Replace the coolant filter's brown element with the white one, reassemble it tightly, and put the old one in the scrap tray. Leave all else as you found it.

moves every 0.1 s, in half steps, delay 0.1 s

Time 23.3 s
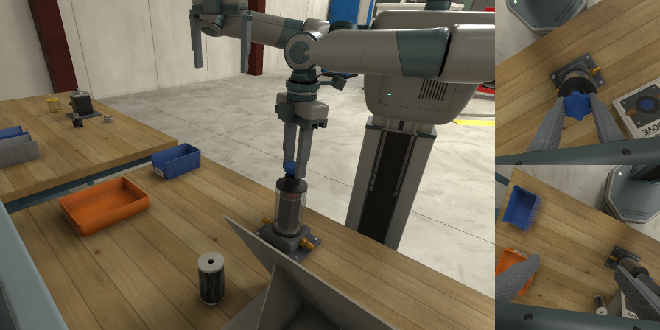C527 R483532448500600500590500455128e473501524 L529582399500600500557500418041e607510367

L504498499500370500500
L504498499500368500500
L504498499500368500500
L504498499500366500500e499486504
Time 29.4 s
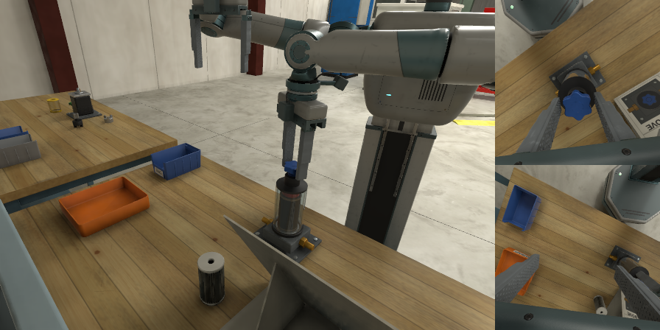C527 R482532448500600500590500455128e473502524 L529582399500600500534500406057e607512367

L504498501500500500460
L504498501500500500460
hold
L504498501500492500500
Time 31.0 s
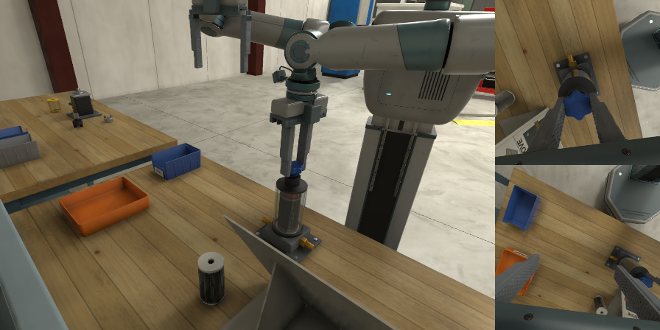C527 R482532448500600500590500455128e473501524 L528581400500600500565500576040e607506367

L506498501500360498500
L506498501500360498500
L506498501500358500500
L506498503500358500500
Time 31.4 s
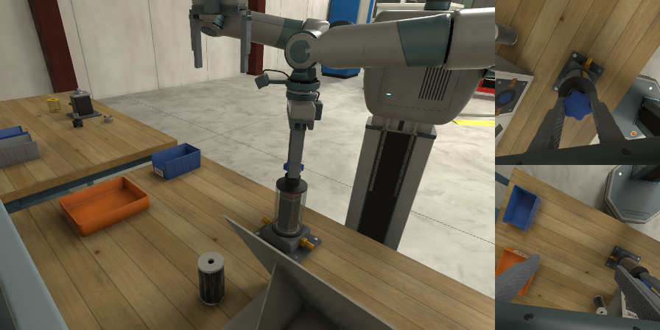C527 R482532448500600500590500455128e473501524 L528581399499600500487500599040e607504367

L506498503500360498500
L506498503500360500500e493478511
L506498503500360500500e493476511
L506498503500360500500e494476513
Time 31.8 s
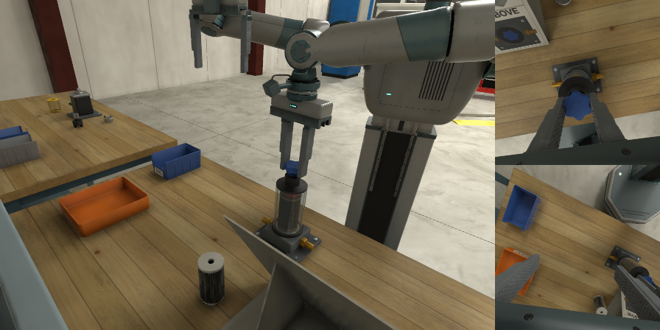C527 R482532448500600500590500455128e473501524 L528581399500600500418500557040e607500369

L506498503502360500500
L506498503502358500500
L505498503500358500500
L505498503500362500500
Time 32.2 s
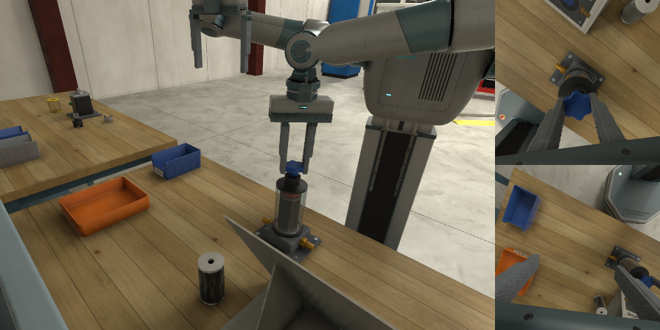C527 R482532448500600500590500455128e473502524 L528581399500600500403500477040e607495370

L505498503500384500500
L505498503500408500500
L505498503500440500500
L503498504500466500517
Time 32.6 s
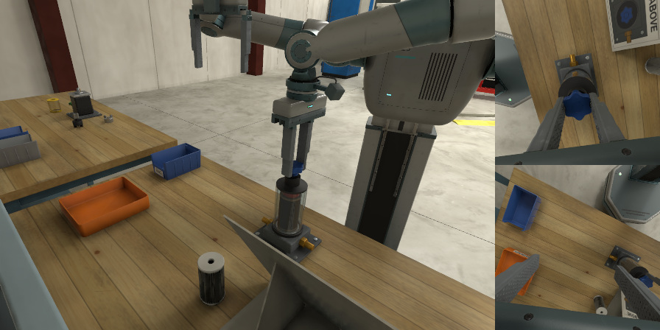C527 R482532448500600500590500455128e473502524 L528581399500600500433500426040e606492372

L503498504500484500500
hold
hold
hold
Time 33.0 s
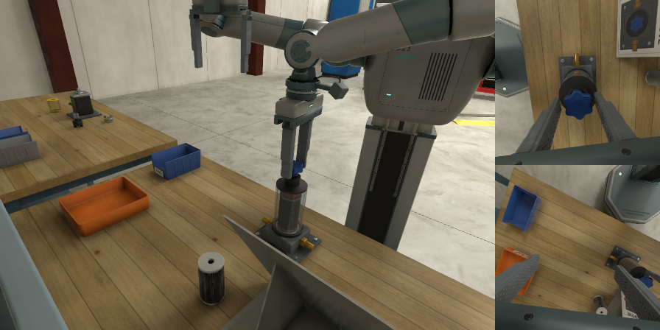C527 R483532448500600500590500455128e473502524 L528581399500600500438500422057e606491372

hold
L504498501500546500500
L504498501500594500500
L504498499500628500500
L504498499500638500500
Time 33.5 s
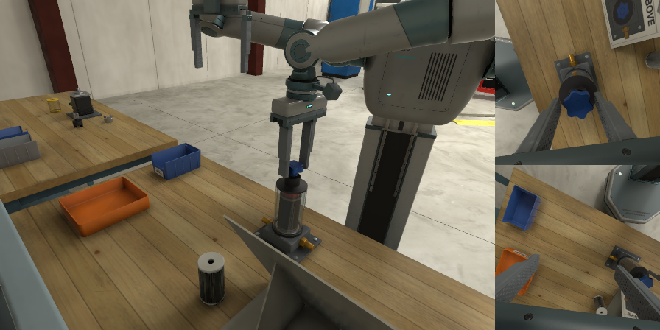C527 R482532448500600500590500455128e473502524 L529581399500600500411500454057e606494371

L502498500500640500500
L502498502500640500500
L502498502500640500500
L504498501500640500500
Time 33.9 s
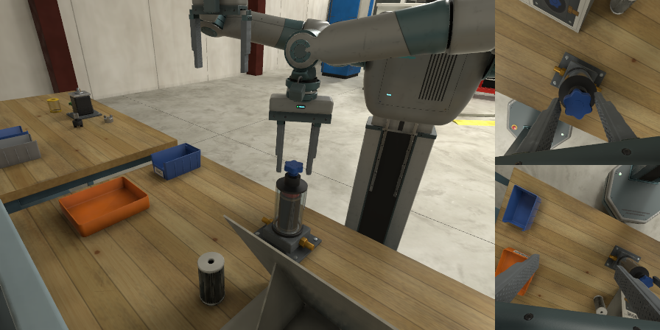C527 R482532448500600500590500455128e473502524 L528581399500600500406500535057e607499369

L504498499500640500500
L504498499500640500500
L502498502502642500500
L502498502500642500500
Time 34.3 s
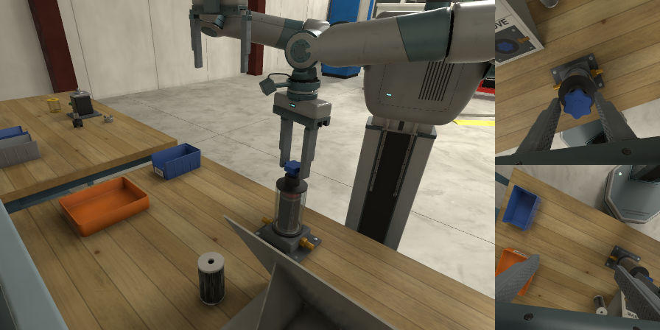C527 R483532448500600500590500455128e473502524 L528581399500600500463500593057e607502368

L502498502500640500500
L502498502500640500500
L504498499500640500500
L502498502502640500500
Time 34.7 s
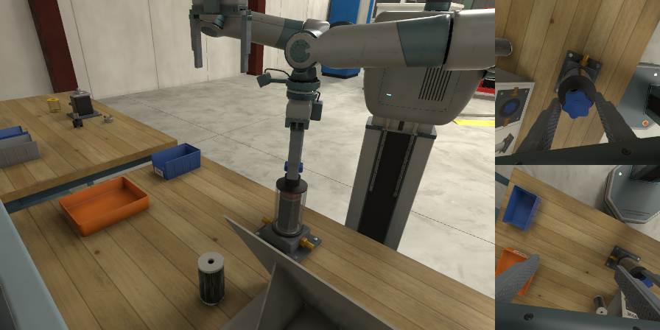C527 R482532448500600500590500455128e473502524 L528581399500600500544500590057e607505367

L502498502500640500500
L502498502500640500500
L502498502500642500500
L504498501500642500500
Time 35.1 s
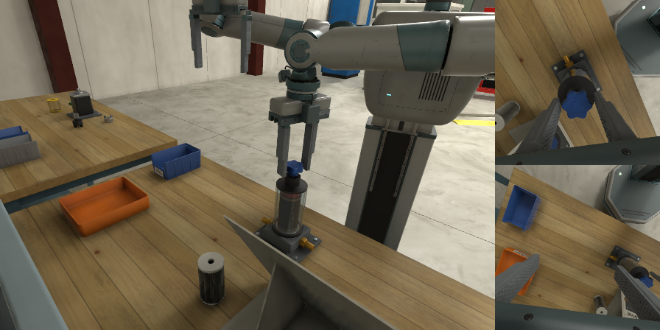C527 R482532448500600500590500455128e473502524 L528581400500600500596500527057e607508367

L504498499500640500500
L504498499500640500500
L502498502500640500500
L502498502500638500500
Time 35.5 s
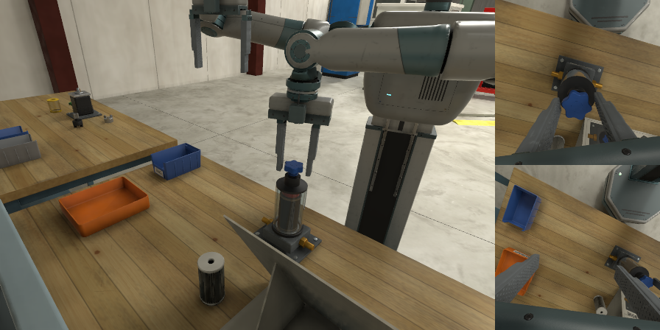C527 R483532448500600500590500455128e473502524 L529581399500600500585500447057e607510367

L502498502500622500500
L504498499500598500500
L504498499500562500500
hold
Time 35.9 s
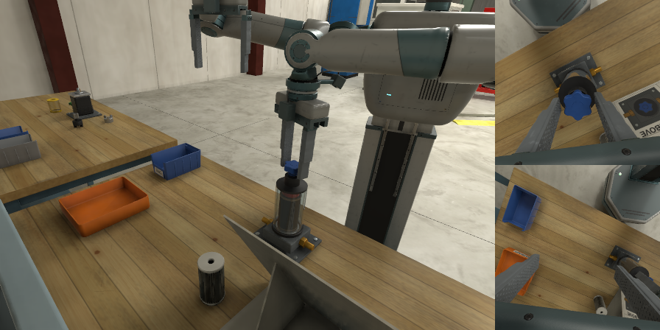C527 R482532448500600500590500455128e473502524 L529581399500600500538500407057e607511366

L502498502500510500500
L502498502500502500460
L502498502500500500460
L504498501500500500460
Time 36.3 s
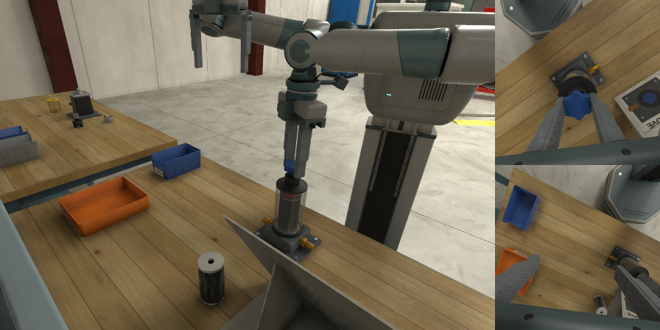C527 R482532448500600500590500455128e473502524 L529581399500600500534500406041e607511367

hold
L504498501500492500500
L504498501500454500500
L504498501500410500500
L504498501500376500500
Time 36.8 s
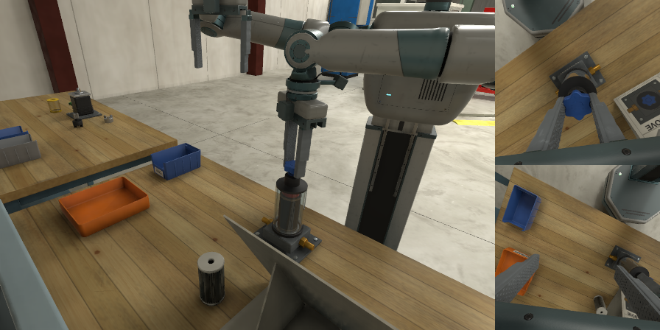C527 R482532448500600500590500455128e473502524 L529581399500600500547500412041e607511367

L504498501500364500500
L504498499500360500500
L504498499500360500500
L504498499500358500500e497484505
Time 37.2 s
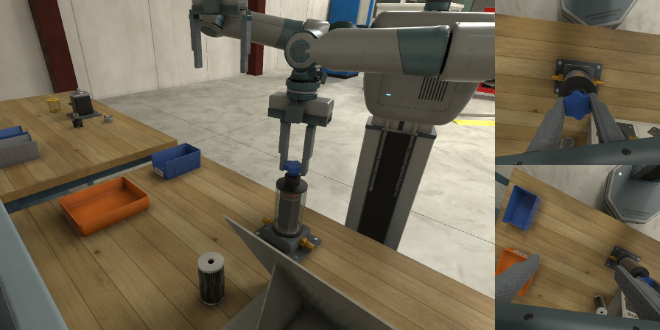C527 R482532448500600500590500455128e473502524 L528581400500600500596500471041e607510367

L504498499500358500500
L504498501500358500500
L506498501500358500500
L506498501500358500500
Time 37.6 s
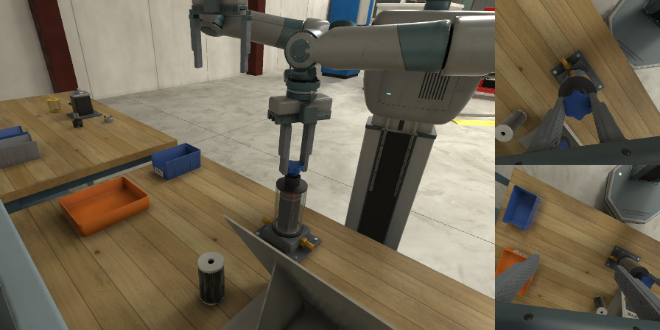C527 R482532448500600500590500455128e473501524 L528581400500600500585500552041e607507367

L506498501500360500500
L506498501500360500500
L506498501500360500500
L506498501500358500500
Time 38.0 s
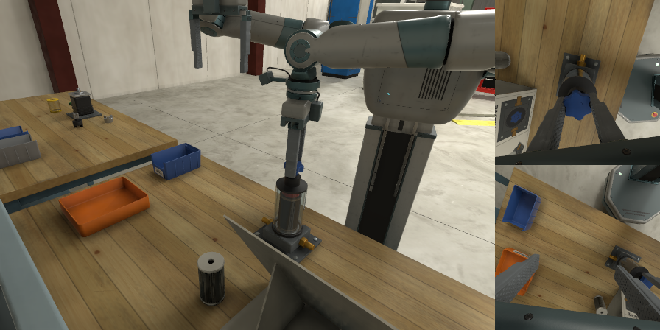C527 R482532448500600500590500455128e473501524 L528581399499600500519500598041e607504367

L506498501500358500500
L506498501500358500500
L506498503500360500500
L506498503500360500500
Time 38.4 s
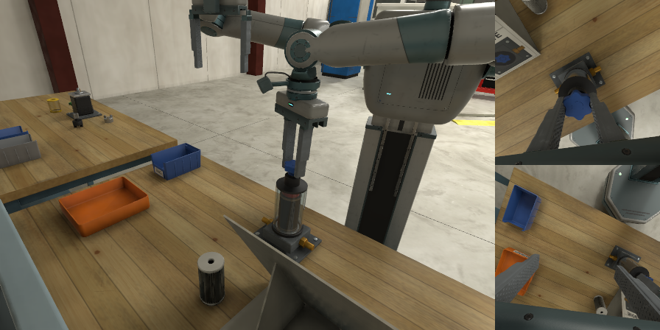C527 R482532448500600500590500455128e473501524 L528581399500600500439500579041e607501368

L506498503500360500500e494476513
L506498503500358500500
L506498503500358500500
L505498503500358500500
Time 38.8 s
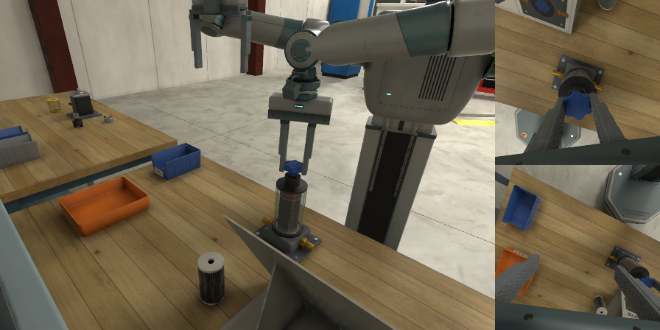C527 R482532448500600500590500455128e473501524 L528581399500600500400500508041e607497370

L505498503500364500500
L505498503500384500500
L505498503500408500500
L505498503500440500500
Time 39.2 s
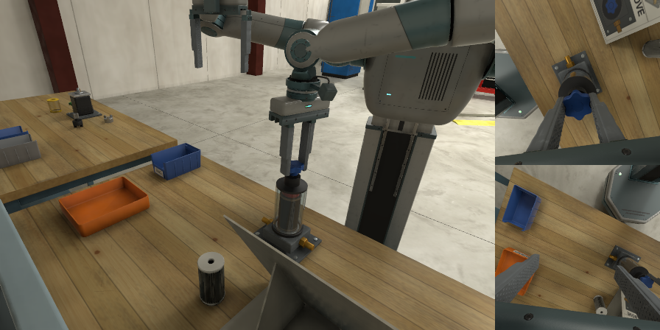C527 R483532448500600500590500455128e473501524 L528581399500600500422500437041e607493371

L505498503500464500516
hold
hold
hold
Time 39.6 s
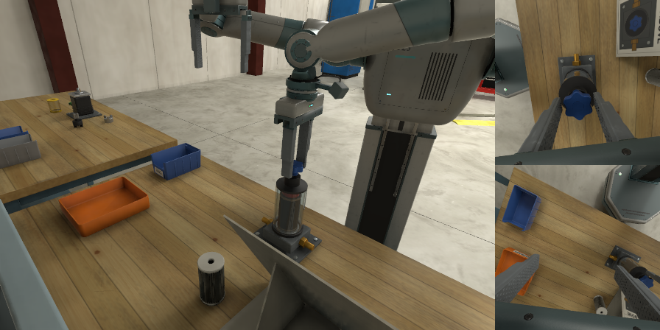C527 R483532448500600500590500455128e473501524 L529581399500600500438500422057e606492372

hold
hold
L502498500500546500500
L502498502500594500500
L502498502500628500500
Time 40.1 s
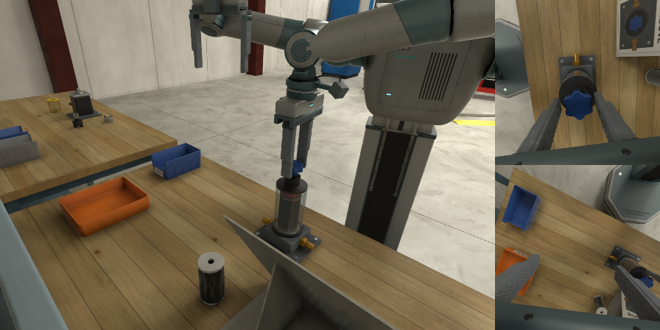C527 R482532448500600500590500455128e473501524 L529581399501600500428500431057e606493371

L502496500500638502500
L504498499500640500500
L502498500500640500500
L504498501500640500500
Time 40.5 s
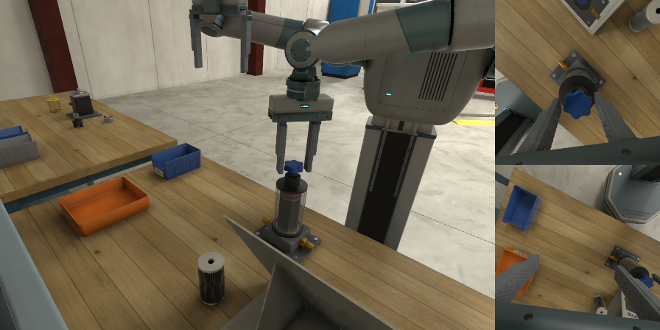C527 R483532448500600500590500455128e473501524 L528581399500600500400500505057e607498369

L502498502500640500500
L504498501500640500500
L502498502500640500500
L502498502500640500500
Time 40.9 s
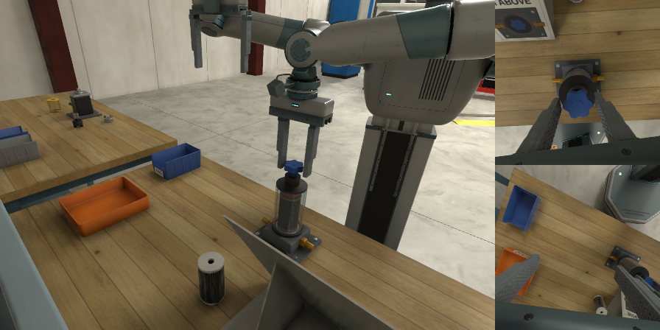C527 R482532448500600500590500455128e473501524 L528581399500600500436500577057e607502368

L502498502500640502500
L502498502502642500500
L504500501500642500500
L502498500500640500500
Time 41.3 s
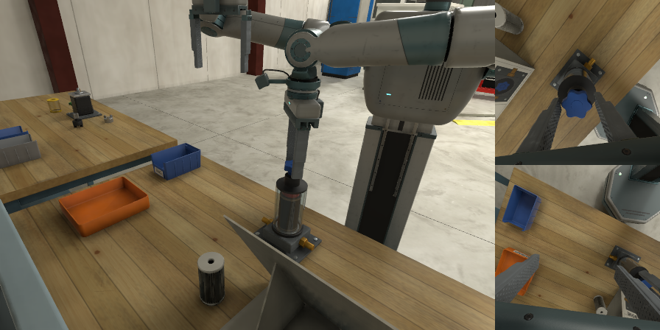C527 R483532448500600500590500455128e473501524 L528581399500600500515500599057e607505367

L502498502500640500500
L504498501500640500500
L504498501500640500500
L502498502500640500500
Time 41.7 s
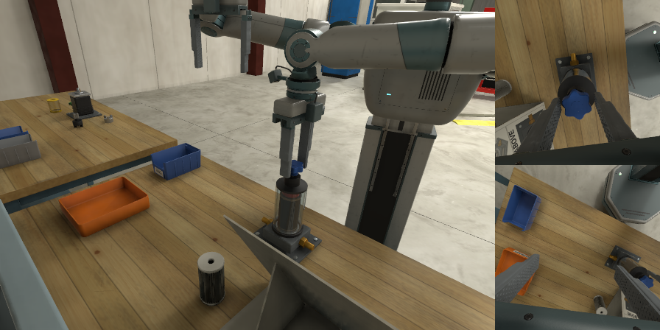C527 R482532448500600500590500455128e473501524 L528581400500600500583500555057e607507367

L502498500500640500500
L502498500500642500500
L504498499500642500500
L504498501500640500500
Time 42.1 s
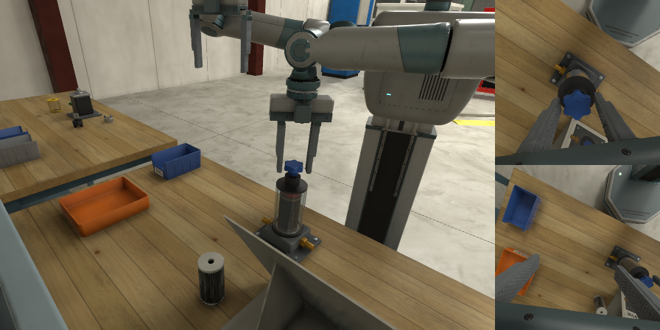C527 R482532448500600500590500455128e473501524 L529581399500600500597500475057e607510367

L504498501500636500500
L502498502500620500500
L502498500500598500500
L502498500500562500500
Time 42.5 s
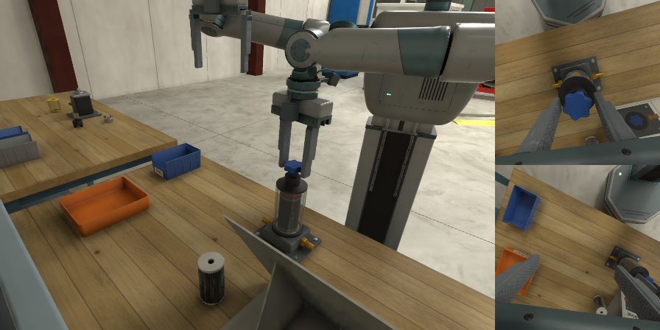C527 R483532448500600500590500455128e473501524 L529581399500600500552500415057e607511367

hold
L504498501
L504498501500502500460
L504498501500500500460
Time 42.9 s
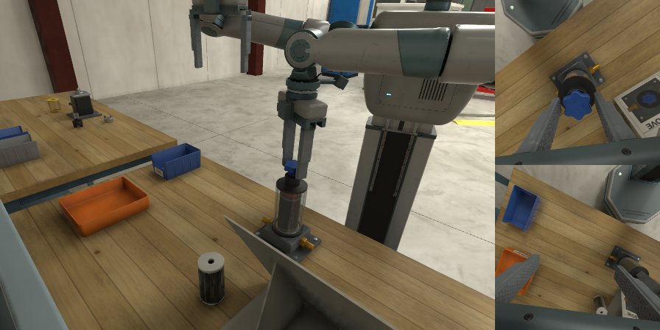C527 R482532448500600500590500455128e473501524 L529581399500600500534500406057e607511366

L502498502500500500460
L502498502500500500490
L502498502500492500490
L502498502500454500490
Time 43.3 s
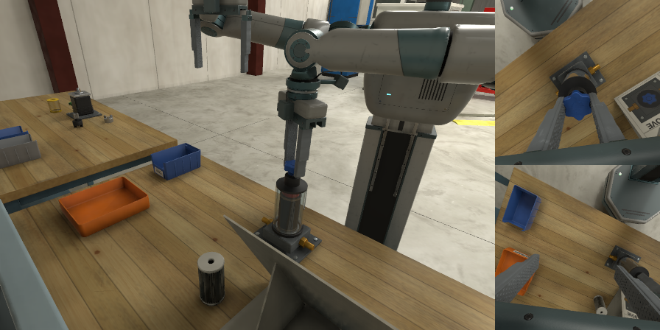C527 R483532448500600500590500455128e473501524 L529581399500600500535500406040e607511367

L502498500500412500500
L502498500500382500500
L504498499500370500500
L504498499500366500500
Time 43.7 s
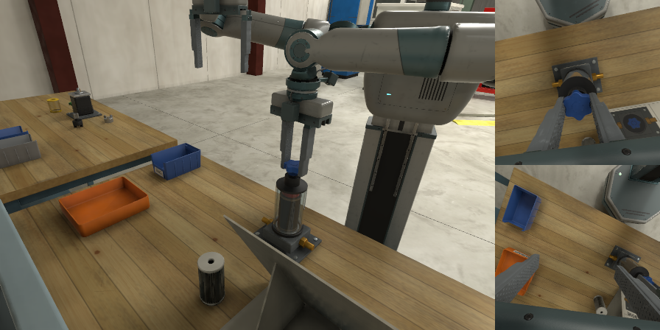C527 R483532449500600500590500455128e473501524 L529581400500600500582500442040e607510367

L504498499500366500500
L504498499500366500500
L504498499500366500500
L506498499500364500500
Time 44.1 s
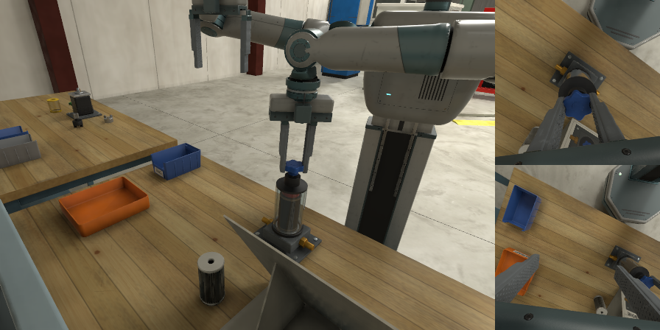C527 R482532449500600500590500455128e473501524 L528581400500600500598500518040e607509367

L506498499500364500500e497482505
L506498499500364500500
L506498499500366500500
L506496499500366500500
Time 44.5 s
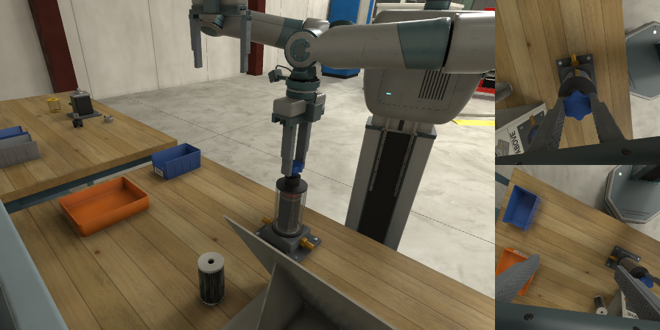C527 R482532448500600500590500455128e473501524 L528581399500600500555500583040e607506367

L508496501500366500500
L508496501500364500500
L508496501500364500500
L508496501500364500500
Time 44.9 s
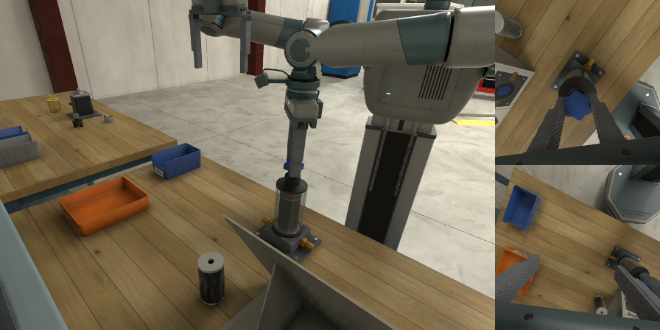C527 R482532448500600500590500455128e473501524 L528581399499600500478500598040e607503367

L508496503500366500500
L508496503500366500500
L506496503500366500500
L506496503500366500500
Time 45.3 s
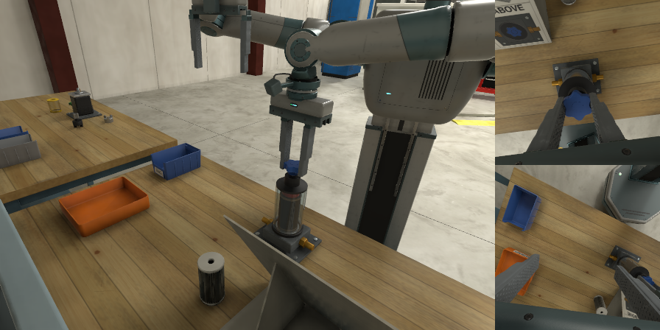C527 R482532448500600500590500455128e473501524 L528581399500600500415500553040e607500368

L506496503502366500500
L506496503500366500500
L505496503500372500500
L505492503500410500500
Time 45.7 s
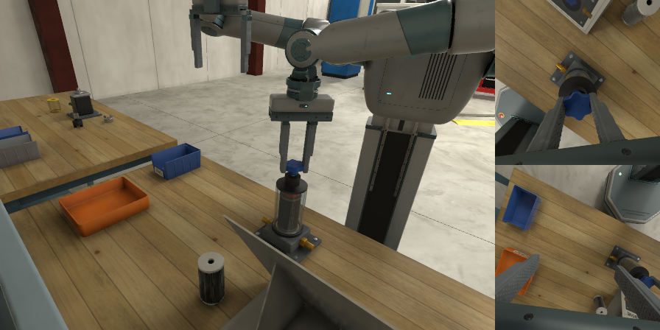C527 R483532448500600500590500455128e473501524 L528581399500600499403500477040e607496369

L505490503502452500500
L505490503
hold
hold
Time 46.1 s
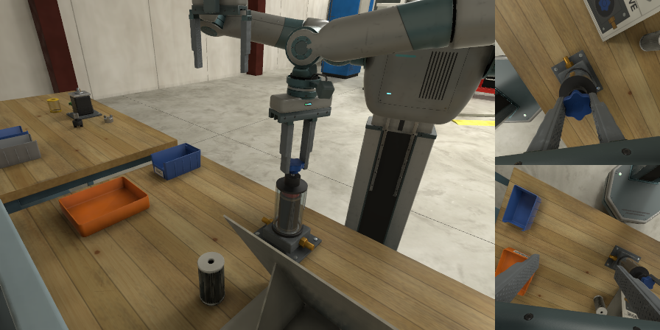C527 R482532448500600500590500455128e473501524 L528580399500600500410500457040e607495370

hold
hold
L502498500
hold
R506500497500500502474 L504494499
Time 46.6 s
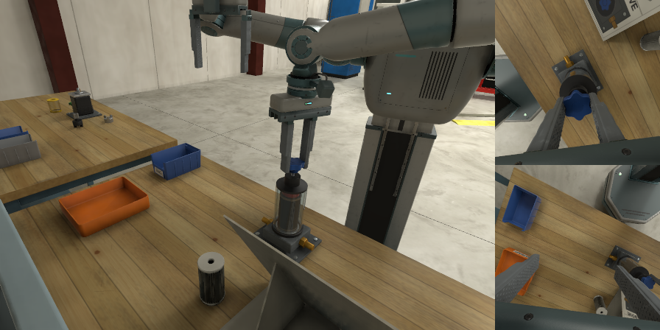C527 R482532448500600500590500455128e473501524 L528579399500600500410500457040e607495370

R522512483 L507482493
R541528462 L516470482
R560546441 L534468455
R572556425 L554472428
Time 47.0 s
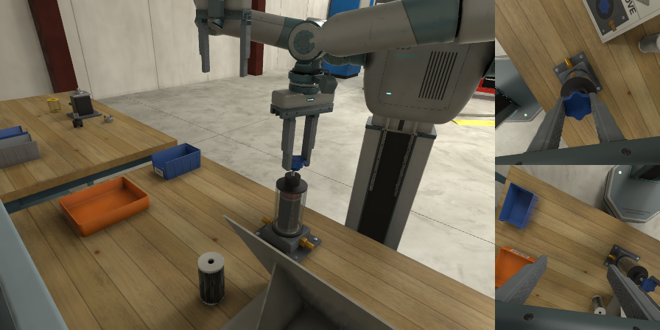C527 R487537443499600500589501455102e472499520 L530576396500600500410500457040e610493368

R578564420e492476430 L570480405e571482446
R579566418e495474424 L576484394e579486444
R578568420e497478418 L580488392e581492444
R578570422e497482408 L582488394e583500446
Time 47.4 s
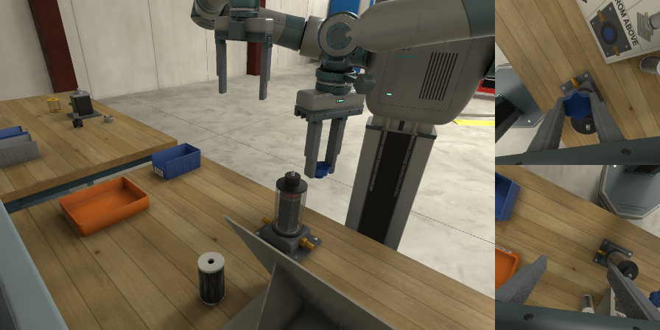C527 R500548429499600501590501455102e471495506 L542573379500600500410500457040e624490358

R578572422e500486401 L582490392
R578574422e503492395 L582492392
R578576422e507498390 L581494390
R576578421e510504385 L578494394
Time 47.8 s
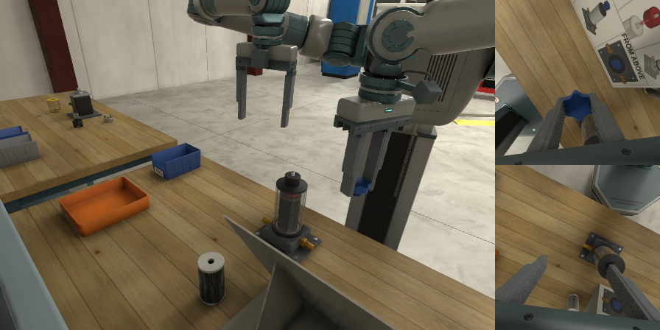C527 R513561416499600501589501455102e471492488 L556572360500600501410500457040e640490349

R572582425e512512385 L570494407
R569586430e517522389 L556496427
R560592441e516532401 L536496457
R548598453e515542417
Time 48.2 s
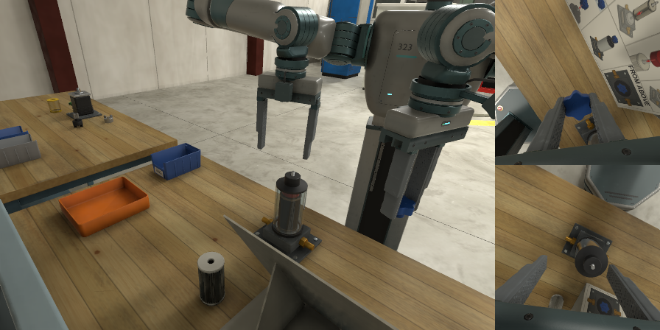C527 R525576403499600501589501455102e474495469 L566572346500600501410500457040e650491344

R530598470e508548440
R516596486e503550461
R508580497e499544480
R504560499e497534490
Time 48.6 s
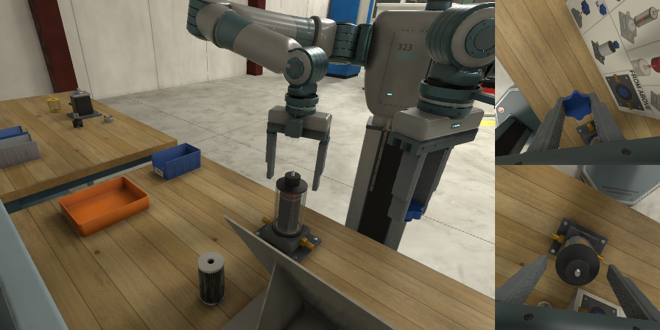C527 R528593399500600501589501455102e475503461 L566572345500600500410500457040e651490344

R502532502
R502512500
hold
hold
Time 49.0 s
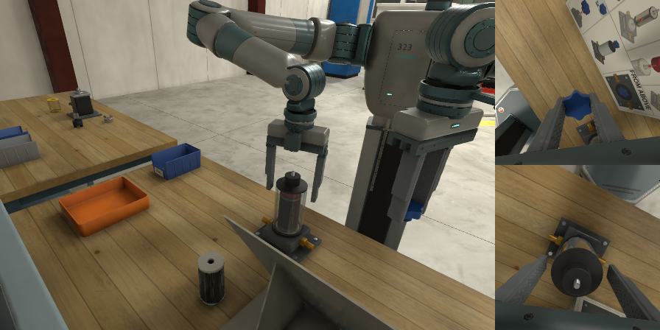C527 R528597399500600500590500455102e475505460 L566572345500600500410500457040e651490344

R502498502500500500460
R502498502500500500460
R502498502500500500460
R502498502500500500490
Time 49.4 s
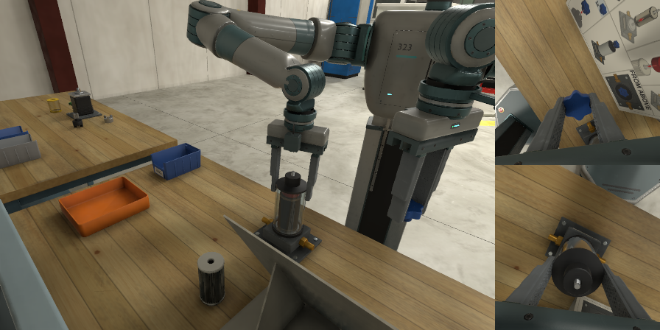C527 R528597399500600500590500455076e475505460 L566572345500600500410500457040e651490344

R502494502500500500490
R502472502500500500490
R502444502
R502412500
R502388502e504444516
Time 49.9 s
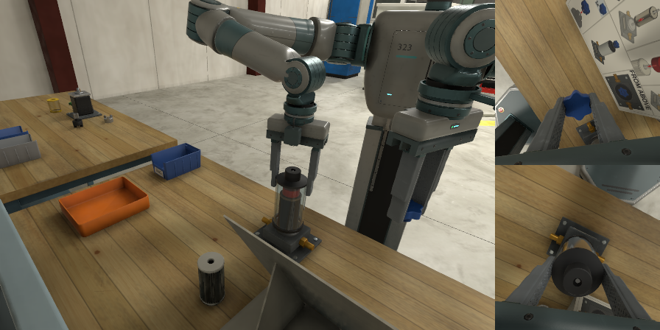C527 R528590399500600500590500455076e475502462 L566572345500600500410500457040e651490344

R502374502e506436517
R504370501e510434517
R504370499e512438514
R506374499e514442512
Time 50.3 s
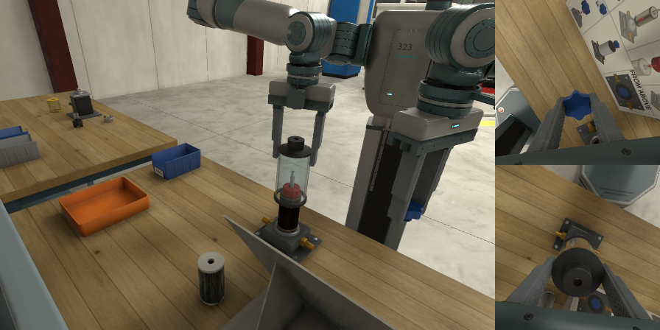C527 R528569399500600500589500455076e476491466 L566572345500600500410500457040e651491344

R504390499e513450508
R504414501e511462505
R502446502
hold
